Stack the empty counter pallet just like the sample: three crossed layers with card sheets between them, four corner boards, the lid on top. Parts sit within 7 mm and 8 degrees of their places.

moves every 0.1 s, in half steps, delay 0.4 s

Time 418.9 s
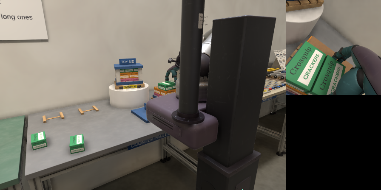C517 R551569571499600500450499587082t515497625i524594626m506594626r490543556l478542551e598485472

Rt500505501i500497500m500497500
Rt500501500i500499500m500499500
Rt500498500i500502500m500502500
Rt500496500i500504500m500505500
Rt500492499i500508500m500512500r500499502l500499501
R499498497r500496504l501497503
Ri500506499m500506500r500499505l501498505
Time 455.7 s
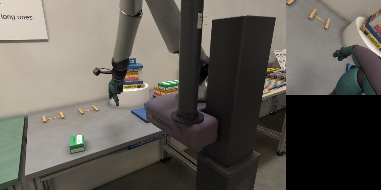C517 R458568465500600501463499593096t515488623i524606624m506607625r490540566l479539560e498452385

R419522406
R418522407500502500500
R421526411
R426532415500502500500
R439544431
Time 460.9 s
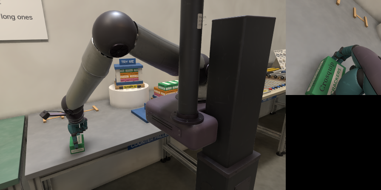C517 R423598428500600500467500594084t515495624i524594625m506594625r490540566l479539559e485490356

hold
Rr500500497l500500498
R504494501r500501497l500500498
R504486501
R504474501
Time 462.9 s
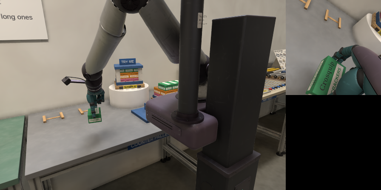C517 R444570449499600499478500597082t515497625i524594626m506594625r490542556l478541551e495464366

R592478594501524498500
R592476593501524498500
R594476589500526500500
R593476586500526500500
R595476585500528500500
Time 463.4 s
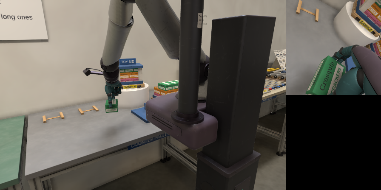C517 R462566467499600499493501600082t515497625i524594626m506594625r490542556l478541551e495458378

R599478582501528498500
R601480581500528500500
R603484582502528501500
R602486584502528501500
R600486585501530498500
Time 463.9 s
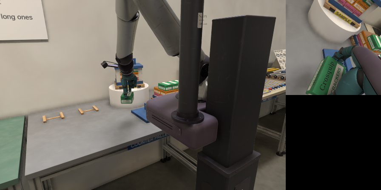C517 R481561484500600499511501599082t515497625i524594626m506594625r490542556l478541551e494453390

R601484583501530498500
R601484583501530498500
R603486582500528500500
R602486584500528500500
R601486583500528500500
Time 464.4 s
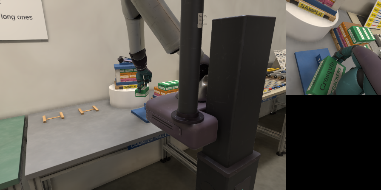C517 R501559501500600499531501595082t515497625i524594626m506594625r490542556l478541551e493451406

R601484583502528501500
R599482582502528501500
R601482583503528499500
R600482585501528498500
R599484587500528500500e506532593
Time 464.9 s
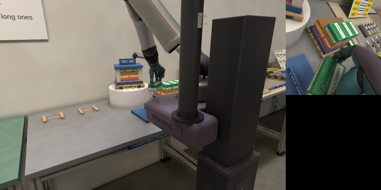C517 R521556518500600499549501587082t515497625i524594626m506594625r490542556l478541551e494451424

R592486594500528500500
R582488602502526501500
R567492608500524500500
R552492613500524500500
R536496620500522500500
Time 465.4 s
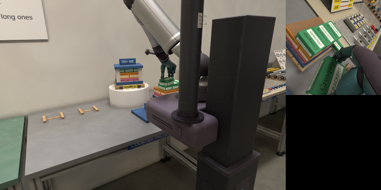C517 R541553535500600499565501576082t515497625i524594626m506594625r490542556l478541551e496456442

R522498625503522499500
R510500627503520499500
R504502626503520499500t500511501i501493500m499493500r500501499
R500502625502518501500
R498502624502516501500
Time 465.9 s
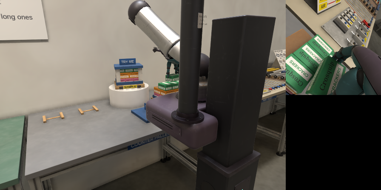C517 R551552558500600499577501564082t515497625i524594626m506594625r490542556l478541551e499469463

R495508621502514501500
R495518610500512500500
R496540580500508500500
R498558549
R498562521502502501500
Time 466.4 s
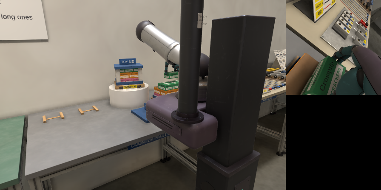C517 R552552584500600499584500554082t515496624i524593625m506593625r490543556l478541551e508488482

R498554506
R500538500
R501526498
R501514498
hold
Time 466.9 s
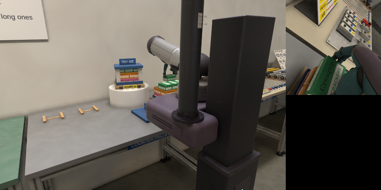C517 R551563595500600499587500550082t515496624i524593625m506593625r490543556l478541551e518502491

hold
hold
hold
hold
R500498496
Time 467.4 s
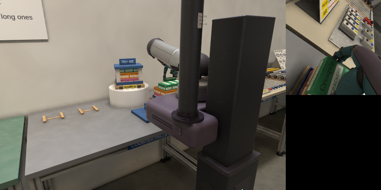C517 R551566595500600500587500550082t515496624i524593625m506593625r490543556l478541551e518504491

hold
hold
R500496496t501512501i499494501m500495500
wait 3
R501502496
R502504494500498500500
